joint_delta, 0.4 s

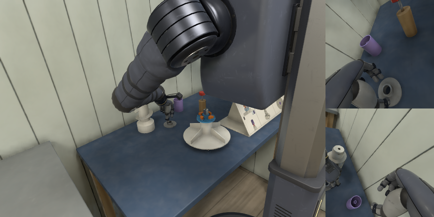R joints 70 59 -67 96 81 -60 -1, 591 -271 323, 0 0 -100, 82 57 0, 16, tips 15 25 124, 15 70 125, 6 43 74, -10 40 66, -22 39 60. L joints 52 4 -86 59 53 -36 5, 542 -110 42, 0 0 -100, -55 83 0, 44, tips 15 -17 125, 24 -76 125, 6 -76 125, -10 -40 66, -21 -39 60. Torso joints 761. Base. Camera -217 512 587, 71 -55 -44, -65 -75 -11

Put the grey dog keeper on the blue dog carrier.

R500500500500500500500501t500500500i500500500m500500500r500500499l500500500 L486484498458512525472490t500494499i500504500m500503500r500500501l500500500 B500500500
